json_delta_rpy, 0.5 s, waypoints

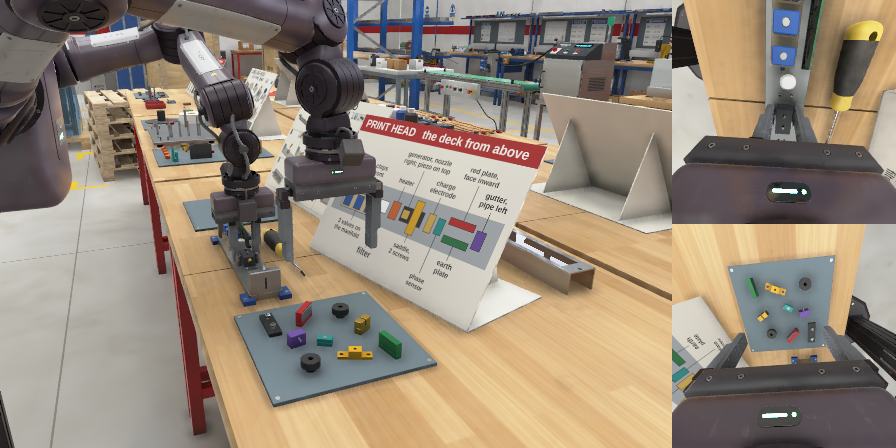R 474 -365 1057, 0 0 -100, -100 0 0, 110. L 422 -48 929, 0 0 -100, 100 0 0, 28. Base. Camera 230 -995 1329, 35 87 -34, 93 -37 0

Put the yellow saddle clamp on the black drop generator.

{"right": {"position": {"x": -0.3, "y": 0.3, "z": 0.2}}, "left": {"position": {"x": 1.0, "y": 1.2, "z": 1.0}, "rotation": {"roll": -0.1, "pitch": 0.0, "yaw": 0.0}}, "base": {"forward": -0.1, "left": 0.0, "turn_left": 0.0}}
